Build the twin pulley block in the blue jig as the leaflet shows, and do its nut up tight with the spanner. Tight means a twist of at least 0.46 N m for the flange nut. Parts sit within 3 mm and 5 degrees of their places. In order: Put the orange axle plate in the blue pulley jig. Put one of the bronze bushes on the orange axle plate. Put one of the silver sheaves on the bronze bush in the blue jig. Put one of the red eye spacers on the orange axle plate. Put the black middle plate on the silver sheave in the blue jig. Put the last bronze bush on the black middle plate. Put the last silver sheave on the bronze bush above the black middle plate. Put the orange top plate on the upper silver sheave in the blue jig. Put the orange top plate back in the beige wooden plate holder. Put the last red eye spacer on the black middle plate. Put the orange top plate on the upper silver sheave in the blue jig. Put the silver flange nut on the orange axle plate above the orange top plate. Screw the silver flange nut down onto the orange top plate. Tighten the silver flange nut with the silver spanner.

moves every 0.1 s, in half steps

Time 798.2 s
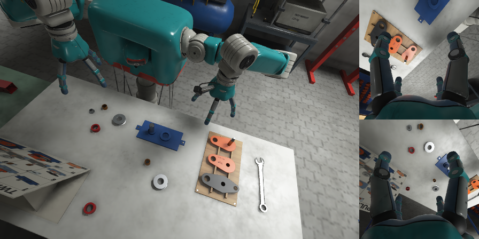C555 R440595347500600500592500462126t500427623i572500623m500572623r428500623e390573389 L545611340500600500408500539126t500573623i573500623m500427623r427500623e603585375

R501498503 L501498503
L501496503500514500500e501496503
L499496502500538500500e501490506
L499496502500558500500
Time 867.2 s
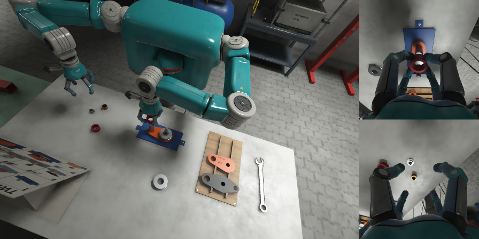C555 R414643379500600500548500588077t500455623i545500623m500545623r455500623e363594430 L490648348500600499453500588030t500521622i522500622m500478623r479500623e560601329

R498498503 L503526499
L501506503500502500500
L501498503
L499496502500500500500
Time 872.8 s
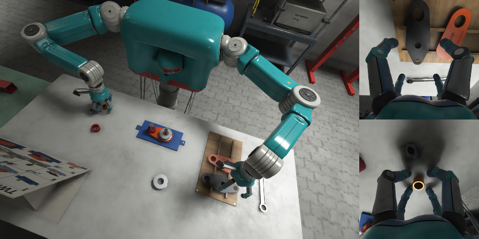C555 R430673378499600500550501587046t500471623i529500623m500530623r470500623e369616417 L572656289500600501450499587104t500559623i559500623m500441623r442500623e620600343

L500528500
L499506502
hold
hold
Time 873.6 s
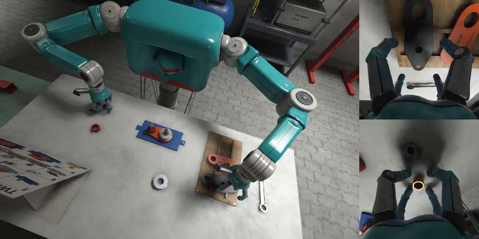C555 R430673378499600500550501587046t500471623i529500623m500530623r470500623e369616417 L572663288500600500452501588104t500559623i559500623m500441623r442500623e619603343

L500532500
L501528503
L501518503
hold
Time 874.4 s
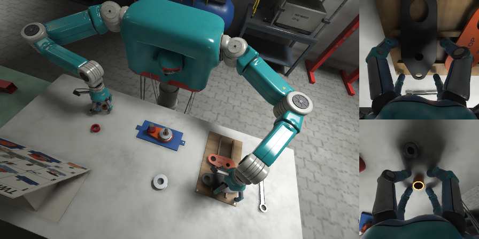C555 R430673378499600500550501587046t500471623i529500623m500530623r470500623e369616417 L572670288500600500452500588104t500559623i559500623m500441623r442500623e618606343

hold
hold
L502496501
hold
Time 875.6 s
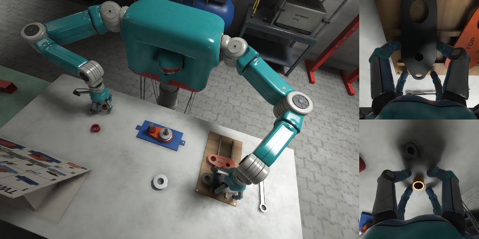C555 R430673378499600500550501587046t500471623i529500623m500530623r470500623e369616417 L572670288500600500452500588082t500550624i552500624m500455625r454500624e619606343

Li494500500m500508500r508500500
Lt500497499m500508500r508500500
Lt500495499i493500500m500508499r508500499
Lt500494499i493500500m500508499r508500499
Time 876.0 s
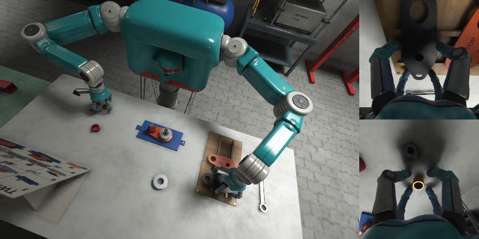C555 R430673378499600500550501587046t500471623i529500623m500530623r470500623e369616417 L572670288500600500452500588074t500550623i551500624m500462624r462500624e619606343

hold
hold
Rt500508500i491500500m500491500r509500500 L502482501t500494501m500509498r508500498
Rt500512500i488500500m500488500r512500500 L501464503t500488500i484500499m500517495r516500496
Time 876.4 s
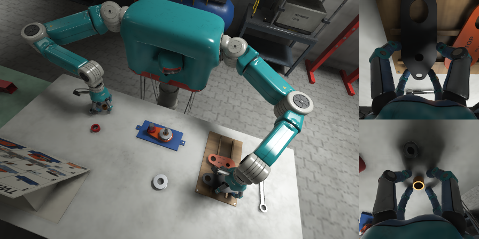C555 R430673378499600500550501587039t500474623i526500624m500527624r473500623e369616417 L572668288500600500452500588073t500550623i551500624m500464624r464500624e619605343

Rt500512500i487500500m500487500r512500500 L499440504t500482499i477500497m500524492r523500493
Rt500503500i496500499m500497499r503500499 L492420509t500482498m500523492r522500493
Rt500506498i490500496m500490496r510500496 L475408522i477500497r521500493
Rt500510495i484500492m500484492r517500492 L458408537500502500500t500483498m500522493
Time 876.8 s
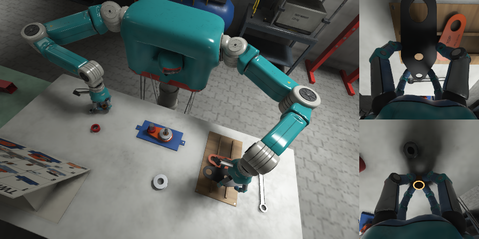C555 R430673378499600500550501587021t500483622i516500622m500517622r483500622e369616417 L568651292500600499453501588071t500549623i550500623m500465623r465500623e619599343

Rt500514493i480500490m500480490r521500490 L443428555
Rr518500491 L431454569
L422478570
L417490572
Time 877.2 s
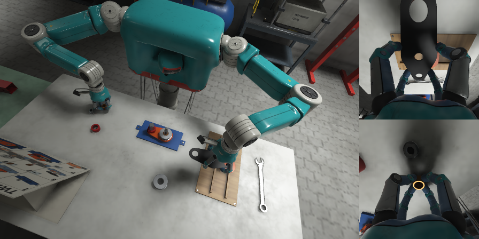C555 R430673378499600500550501587018t500484622i515500622m500515622r484500622e369616417 L552643306500600499453501588071t500549623i550500623m500465623r465500623e616595341

L416494573
L417496574e457502475
L419496573
L418494570
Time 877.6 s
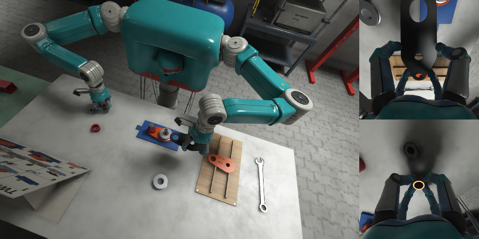C555 R430673378499600500550501587018t500484622i515500622m500515622r484500622e369616417 L534643321501600499453501588071t500549623i550500623m500465623r465500623e606596335

L419494573501502503500
L419498573
L421504569i478501497m501521493r520501494
L425512563500500500500i478501497m501521493r520501494
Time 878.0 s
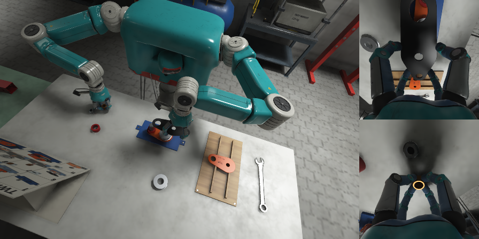C555 R430673378499600500550501587018t500484622i515500622m500515622r484500622e369616417 L516644336500600499454500589071t500549623i550500623m500465623r465500623e590598330

L452530542i478501497m501521493r520501494
L479542520i478501497m502521493r520501494
L496530509i478501497m502521493r520501494
L499508504i478501497m502521494r520501494
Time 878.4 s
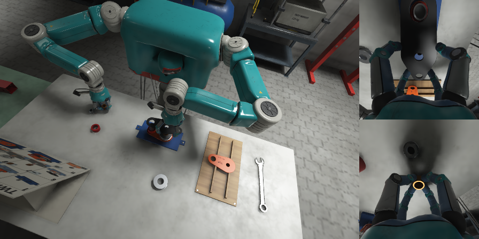C555 R430673378499600500550501587018t500484622i515500622m500515622r484500622e369616417 L511651340500600499454500589071t500549623i550500623m500465623r465500623e582603328

Li478501497m502521494r520501494
Li478501497m502521494r520501494
L503496502i478501497m502521494r520501494
Li478501497m502521494r520501494
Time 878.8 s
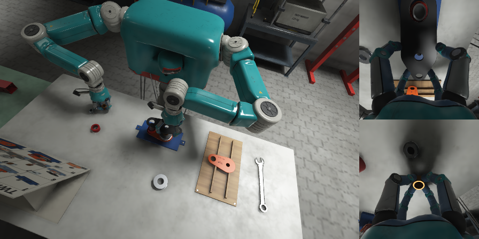C555 R430673378499600500550501587018t500484622i515500622m500515622r484500622e369616417 L511651341500600500454500589071t500549623i550500623m500465623r465500623e582603329

Li478501497m502521494r520501494
Li478502497m502521494r520501494
Li478502497m502521494r520501494
L501500503500502500500i478502497m503521494r520502494
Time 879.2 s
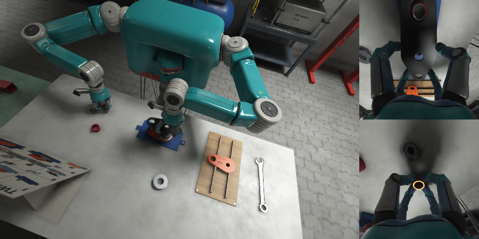C555 R430673378499600500550501587018t500484622i515500622m500515622r484500622e369616417 L511651341500600500454500589071t500549623i550500623m500465623r465500623e582603329

L501504503i478502497m503521494r520502494
L499510502i478502497m503521494r520502494
L499514502i478502497m503521494r520502494
L499514502i478502497m503521494r520502494
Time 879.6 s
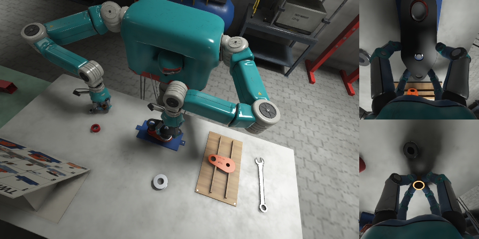C555 R430673378499600500550501587018t500484622i515500622m500515622r484500622e369616417 L511654341500600500455500589071t500549623i550500623m500465623r465500623e582605329

Rr518499490 L502510501i478502497m503521494r520502494
L502504501i478502497m503521494r520502494
L501500503i478502497m503521494r520502494
Li478502497m503521494r520502494
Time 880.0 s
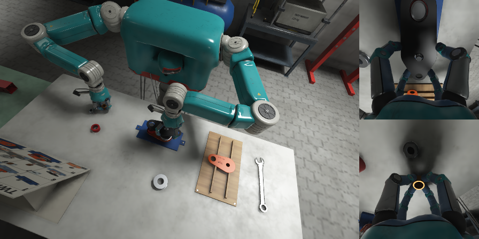C555 R430673378499600500550501587018t500484622i515500622m500515622r484500622e369616417 L511656341500600500455500589071t500549623i550500623m500465623r465500623e583606329

Li478502497m503521494r519502494
L502496501i478502497m503521494r519502494
Li478502497m503521494r519502494
Li478502497m503521494r519502494
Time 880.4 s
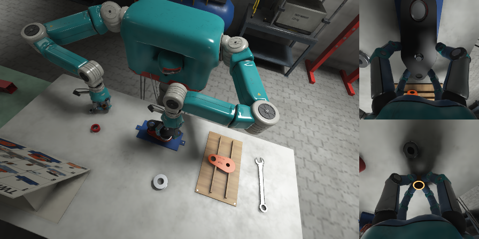C555 R430673378499600500550501587018t500484622i515500622m500515622r484500622e369616417 L511656341500600500455500589071t500549623i550500623m500465623r465500623e583606329

Li478502497m503521494r519502494
L500500500i478502497m503521494r519502494
L500502500502500501500i478502497m504521494r519502494
L501504503i478502497m504520494r519502494
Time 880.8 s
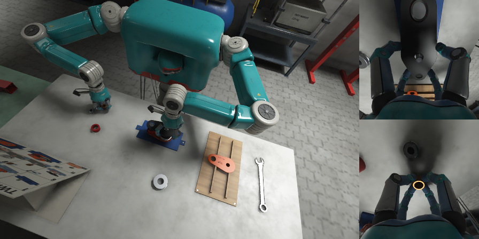C555 R430673378499600500550501587018t500484622i515500622m500515622r484500622e369616417 L511657340499600500455499589071t500549623i550500623m500465623r465500623e583606329

L501504503i478502497m504520494r519502494
L501504503i478502497m504520494r519502494
L500502500i478502497m504520494r519502494
L500502500i478502497m504520494r519502494
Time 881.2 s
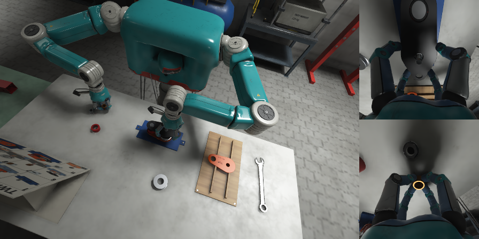C555 R430673378499600500550501587018t500484622i515500622m500515622r484500622e369616417 L511659341499600500455499589071t500549623i550500623m500465623r465500623e583607329

L502504501i478502497m504520494r519502495
L502504501i478502497m504520494r518502495
L502506501i478502497m504520494r518502494
Rt500511495i482499490m500484492r519499490 L501508503i478502497m504520494r518502494
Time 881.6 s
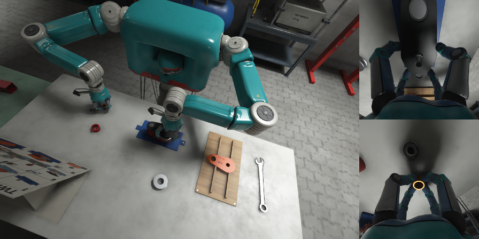C555 R430673378499600500550501587018t500484622i515500622m500515622r484500622e369616417 L511661341499600500455499589071t500549623i550500623m500465623r465500623e583608329

L499508502i478502497m504520495r518502495
L500506500i478503497m504520494r518502495
L502506501i478503497m504520494r518502495
L502508501i478503497m504520494r518502495
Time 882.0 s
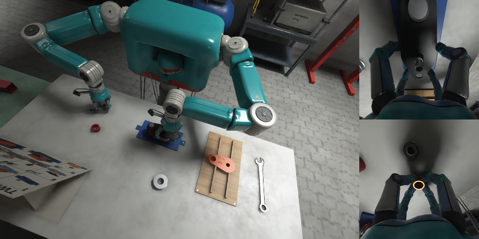C555 R430673378499600500550501587018t500484622i515500622m500516622r484500622e369616417 L511663341499600500455499589071t500549623i550500623m500465623r465500623e583610329

L501506503i478503497m504520494r518503495
L501502503i478503497m504520494r518503495
L502500501i478503497m504520494r518503495
Li478503497m504520494r518503495
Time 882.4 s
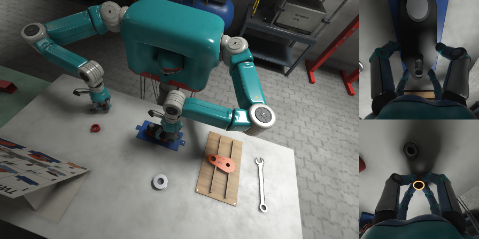C555 R430673378499600500550501587018t500484622i515500622m500516622r484500622e369616417 L511664341499600500455499589071t500549623i550500623m500465623r465500623e583611330

Li478503497m504520494r518503495
Li478503497m505520494r518503495
R502492501 Lt500487499i483502499m503515497r513502497
R502472501 L500494500t500496500i494501500m501505499r505501499
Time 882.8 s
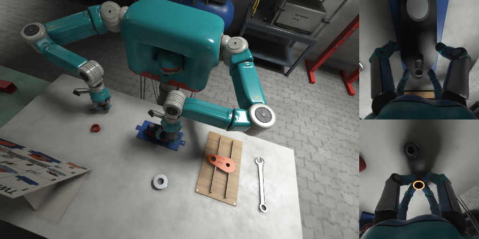C555 R430672378499600500550501587018t500484622i515500622m500516622r484500622e369616417 L511664341499600500455499589071t500549623i550500623m500464624r465500623e583611330

R502446501 L502488501t500501500i501500500m500499500r499500500
R508418496500506500500 L501474503t500502500i502500500m500498500r498500500
R518402491500512500500 L501458503t500503500i503500500m500497500r497500500
R541404482500514500500 L500436500t500504500i504500500m500496500r496500500
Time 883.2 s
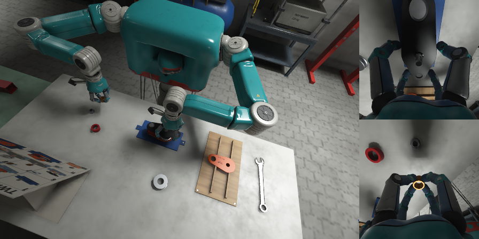C555 R433654377499600499555501584018t500484622i515500622m500516622r484500622e369608413 L511658341499600500455499589077t500552623i553500624m500462624r462500623e583608329

R564416474500516500500 L503416499t500512500i512500500m500480499r480500500
R584440466501518498500 L518410498t500509500i510500500m500479500r479500500
R597462458501518498500e575472401 L538412494t500504499i505500499m500484499
R604482455500520500500e583466407 L564436491500498500500t500498500i498500499r492500499
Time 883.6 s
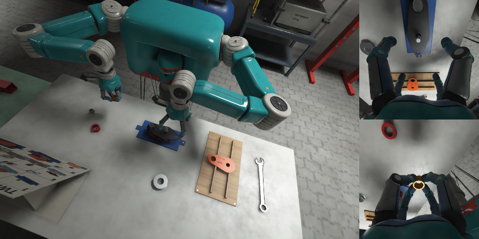C555 R452643368500600500566500576018t500484622i515500622m500515622r484500622e382602393 L517640339499600500455500589105t500561623i562500623m500443624r443500624e587598329

R602494454500520500500e584480420 L586464488
R599498454500520500500 L597486489500498500500
R595494454500520500500 L600494489498496499500i499500500
R595492454498520499500i482499490r519499489 L601498487
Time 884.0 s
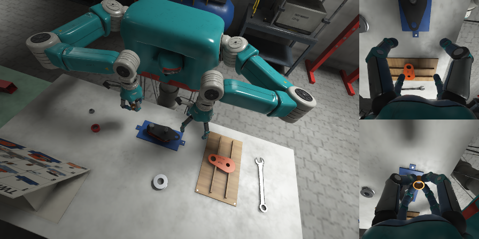C555 R474643358499600501577500564018t500484622i515500622m500515622r484500622e402599377 L538637337499600499452500588104t500559623i559500623m500442623r441500623e608594336

R597494455498520499500t500511494i482499490r519499489 L599498486501498498500
R601498455498520499500i482499490r519499489 L599498486501498498500
R601500455498518499500i482499490r519499489 L599498486500498500500
R600498457498516499500i482499490r519499489 L598498487500498500500
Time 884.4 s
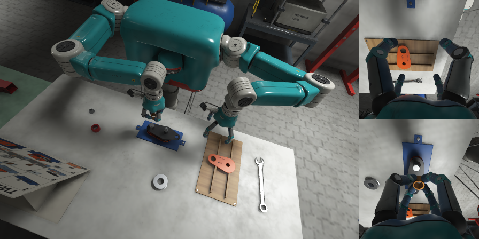C555 R496643348500600501585500553018t500484622i515500622m500515622r484500622e424598369 L560638333499600500451500587104t500559623i559500623m500441623r441500623e628590351

R590500460497514501500i482499490r519499489 L589500491
R561520474499508502500i482499490r519499489 L558516494
R530534489500504500500i482499490r519499489 L526532498498498499500
R509524494i482499490r519499489 L506524499
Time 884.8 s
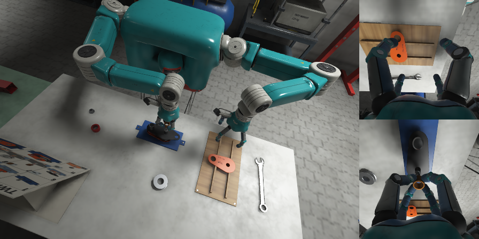C555 R508648343499600501588501547018t500484622i515500622m500515622r484500622e440599368 L571643332500600499450500587104t500559623i559500623m500441623r441500623e637586362

R501506498498502499500i482499490r519499489
R502498501i482499490r519499489
Ri482499490r519499489
Ri482499490r519499489
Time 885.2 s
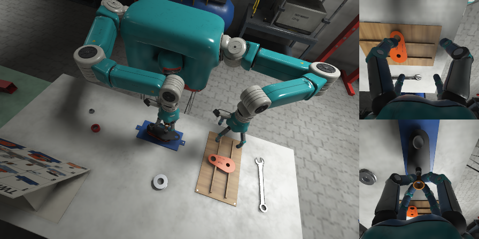C555 R508649342499600500588501547018t500484622i515500622m500515622r484500622e440600368 L571643332500600499450501587104t500559623i559500623m500441623r441500623e637586362

R499496502i482499490r519499489
Ri482499490r519499489
Ri482499490r519499489
Ri482499490r519499489
R499506502i482498490m501484491r519499489
R496514502i482498490m501484491r519498489
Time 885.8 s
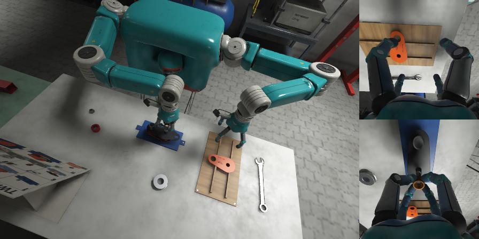C555 R508650342499600500588501547018t500484622i515500622m500515622r484500622e440600368 L571643332500600499450501587104t500559623i559500623m500441623r441500623e637586362

R496516502i482498490m501484492r519498489
R499514502i482498490m501484492r519498489
R502514501i482498490m501484492r519498489
R502514501i482498490m501484491r519498489
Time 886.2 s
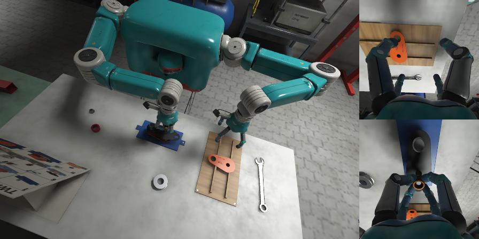C555 R507654342499600500588501547018t500484622i515500622m500515622r484500622e440602368 L571643332500600499450501587104t500559623i559500623m500441623r441500623e637586362

R500516500i482498490m501484491r519498489
R500516500i482498490m501484491r519498489
R502516501i482498490m501484492r519498489
R499518502i484498491m501486493r517498491
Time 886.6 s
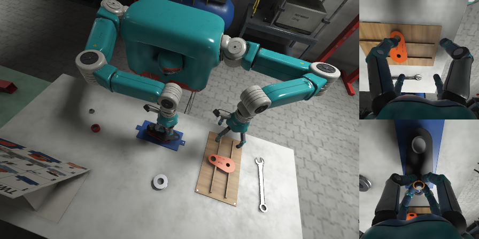C555 R507658342499600500588501547015t500485622i514500621m500514621r485500621e440605368 L571643332500600499450501587104t500559623i559500623m500441623r441500623e637586362

R499512502i484498491m501486493r517498491
R499506502t500508496i485498492m501486493r516498491
R499502502i485498492m501486493r517498491
R500500500i484498491m501485492r517498490
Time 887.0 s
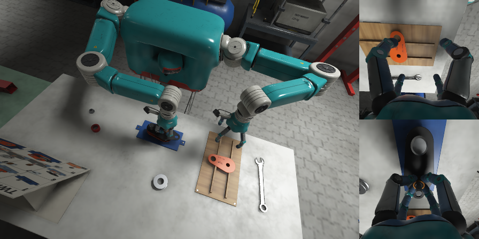C555 R507661342499600500588500547015t500486621i514500622m500514622r485500621e440606368 L571643332500600499450501587104t500559623i559500623m500441623r441500623e637586362

Ri484498491m501485492r517498490
Ri483498490m501484491r518498490
Rt500510495i483498490m501484491r518498490
Ri482498490m501484491r518498490
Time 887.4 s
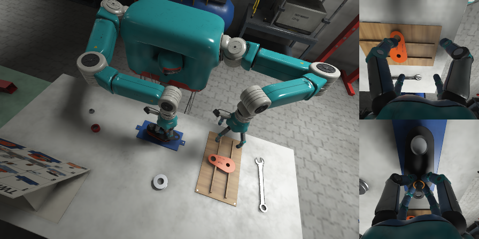C555 R507661342499600500588501547017t500485622i515500622m500515622r485500622e440606368 L571643332500600499450501587104t500559623i559500623m500441623r441500623e637586362

Rt500508496i486499493m501487494r514499493 Lt500496500i495500500m500505500r504500500
R499494502t500503499i495500498m500495498r505500498 Lt500489500i488500500m500511500r511500500
R501490503t500499500i501500500m500501500r499500500 L496496499t500496500i493500501m500507501r507500501e498498496
R501474503t500498500i502500500m500502500r499500500 L474494485t500501500i497500500m500503500r502500500e477508470
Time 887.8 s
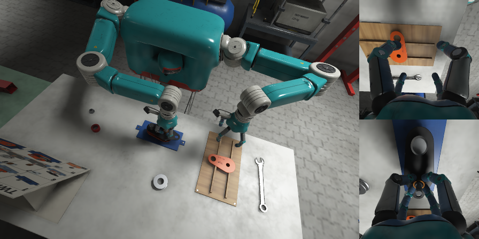C555 R507660342499600500588501547020t500483623i516500623m500517623r483500623e440606368 L571643332500600499450501587089t500551623i551500623m500449623r448500623e637586362

R501454503t500497499i503500499m500503499r498500499e497474498 L448490469t500501500i496500500m500503500r504500500
R494430501t500496499i504500499m500503499r497500499e492458497 L428490456
R484416501t500488500i513500500m500512500r487500500e481454499 L419492449t500496500i497500500m500503500
R448432505500498500500t500484501i518500501m500517501r483500501e450470502 L414496448500500500500t500495500
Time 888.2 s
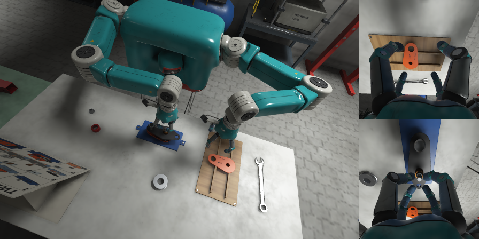C555 R506647342499600500588501547030t500478622i521500622m500521622r479500622e438598368 L556642323500600500450500587088t500552623i548500623m500451623r451500623e624592347

R411458509t500486501m500515501r485500501e414482509 L414496448i495500500m500505500r505500500
R392482509 L414496448t500492500i486500499m500514499r513500499
R392494509500498500500 L417496448t500500499i498500500m500502500r502500500
R394496510m500502500 L421494448t500500499i504500500m500496500r497500500
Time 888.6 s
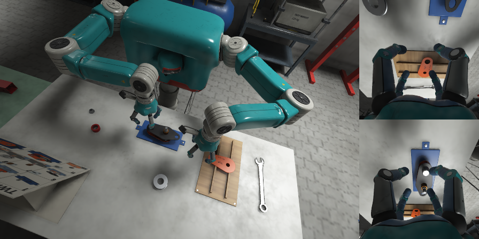C555 R484642344500600499588500548058t500464623i536500623m500535623r465500623e417597371 L538642310500600500450500587073t500546623i540500623m500460623r459500623e605597335

R392494509502498501500 L422494451t500502500r493500500
R392494509 L417494448
R394498510500498500500 L415500447m500498500
R393498511500498500500 L417514451
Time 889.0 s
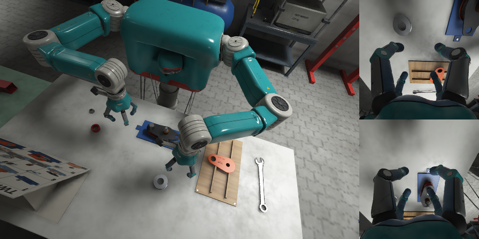C555 R460642345500600500587500549059t500464623i536500623m500536623r464500623e397598380 L520642298500600500450500587082t500548623i547500623m500453623r453500623e585597329

R390502512 L426532456
R393510511500498500500 L444554464
R400524511 L465568476
R418548509 L484564489
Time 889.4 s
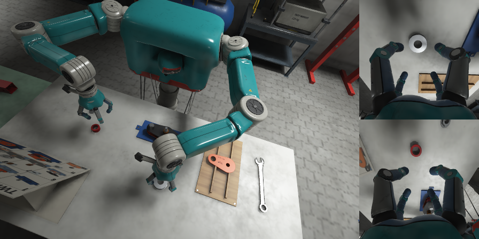C555 R436645347500600500586500550059t500464623i536500623m500536623r464500623e382599394 L507653290500600500450500587082t500548623i547500623m500452623r453500623e568602328

R442568506 L495550497
R469568503 L499526502
R489554502 L499506502
R497528501 L501498503
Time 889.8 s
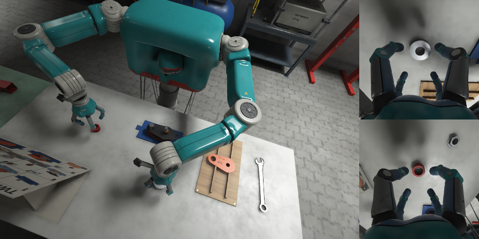C555 R428659347500600500586500550059t500464623i536500623m500536623r464500623e378606399 L506660289500600500450500587082t500548623i547500623m500452623r453500623e567606328

hold
R502498501 L501496503
hold
hold
hold
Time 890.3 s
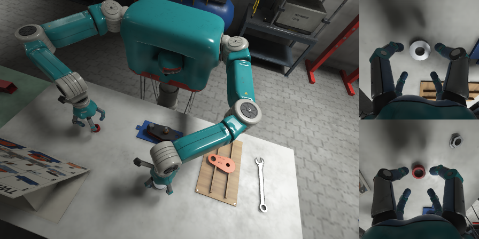C555 R428660347500600500586500550059t500464623i536500623m500536623r464500623e378607399 L506660290500600499450500587082t500548623i547500623m500452623r453500623e567606328

R502518501e501500498 L497508505
R500538500e504514498 L495520507
R500542500 L497528505
R502538501500498500500 L497528505
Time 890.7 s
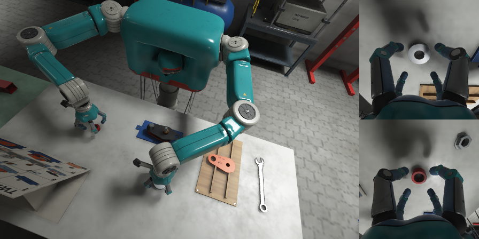C555 R428667347500600500586500550059t500464623i536500623m500536623r464500623e378610399 L505664290500600499450500587082t500548623i547500623m500452623r453500623e567608329

R502528501 L497530505
R502518501 L499530504
R502508501 L501526503
R502502501 L502518501
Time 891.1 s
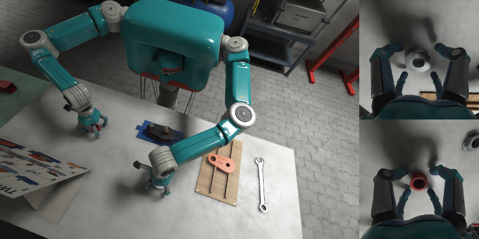C555 R428672347500600500586500551059t500464623i536500623m500536623r464500623e379612399 L504671291500600499450500587082t500548623i547500623m500452623r453500623e566611329

L502510501
hold
hold
hold
Rt500508500i492500500m500492500r508500500 Lt500492500i491500500m500508500r509500500
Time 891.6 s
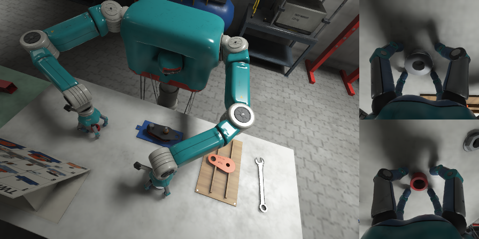C555 R428673347500600500586500551059t500464623i536500623m500536623r464500623e379612399 L505673291500600499450500587082t500548623i547500623m500452623r453500623e566612329

Rt500512500i489500500m500488500r512500500 Lt500488500i488500500m500512500r512500500
Rt500512500i488500500m500488500r512500500 Lt500488500i488500500m500512500r512500500
Rt500508500i489500500m500489500r511500500 Lt500488500i488500500m500512500r512500500
Rt500504498i494500498m500494498r506500498 Lt500498500i498500500m500502500r502500500
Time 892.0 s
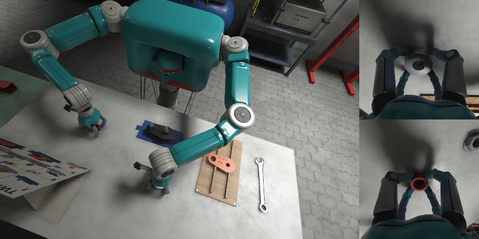C555 R428672347500600500586500551035t500476623i525500623m500524623r476500623e379612399 L505673291500600499450500587057t500535623i535500623m500464623r465500623e566612329

Rt500503500i498500500m500497500r503500500 Lt500493498i491500498m500509498r509500498
Rt500503499i496500498m500495498r504500498 Lt500496500i495500500m500505500r505500500
Rt500508498i488500496m500488496r511500496 Lr504500500
Rt500513494i481500491m500481491r519500491 Lt500497499i496500499m500505499r504500499
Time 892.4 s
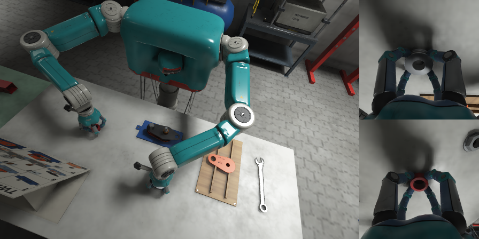C555 R428673347500600500586500551031t500478623i522500622m500522623r478500622e379612399 L505673291500600499450500587050t500531624i531500623m500468624r468500623e566612329

Rt500514493i480500491m500480490r519500491 Lt500492497i488500496m500513496r512500496
Rt500513494m500481491 Lt500487495i480500492m500520492r520500493
Li481500493r519500493
Ri482500492
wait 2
